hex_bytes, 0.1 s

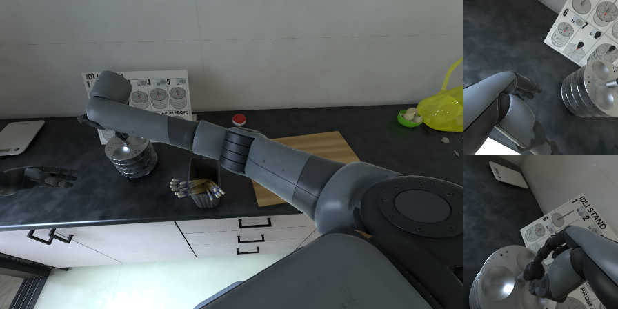R -375 455 479, 0 100 0, -72 0 70, 14, tips 16 25 124, 25 67 125, 6 44 67, -13 41 60. L -499 505 317, 81 57 15, 52 -56 -64, 96, tips 17 13 122, 29 -106 123, 6 -107 125, -18 -107 121. Camera 654, 0 77 64, 100 0 0

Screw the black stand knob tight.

8007FA7FF7FF8028EAFFA8068117FA7FF7EF7FA8008007F3800800800800800800800800800000800800800800800800800800800800800800
